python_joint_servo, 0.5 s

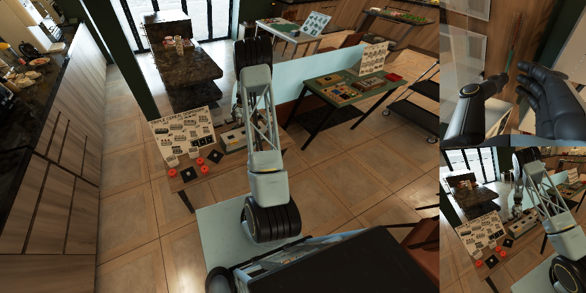R joints 8 50 -13 93 23 35 127, 783 -199 119, 10 4 -99, -94 -31 -11, 15, tips 0 -20 175, 30 17 178, 0 18 178, -30 18 178. Torso joints 555. Base. Camera 11 181 938, 57 -18 -80, -30 -96 0
arm.servo_j([0.139, 0.870, -0.220, 1.615, 0.403, 0.617, 2.220])
arm.gripper.move(0.015)
arm.move_thumb(0.000, -0.020, 0.175)
arm.move_index(0.030, 0.017, 0.178)
arm.move_middle(0.000, 0.018, 0.178)
arm.move_ring(-0.030, 0.018, 0.178)
torso.move(0.555)
base.move(0.000, 0.000, 0.000)

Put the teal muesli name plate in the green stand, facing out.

arm.servo_j([0.109, 0.944, -0.259, 1.586, 0.479, 0.561, 2.365])
arm.move_index(0.030, 0.018, 0.178)
arm.move_middle(0.000, 0.019, 0.178)
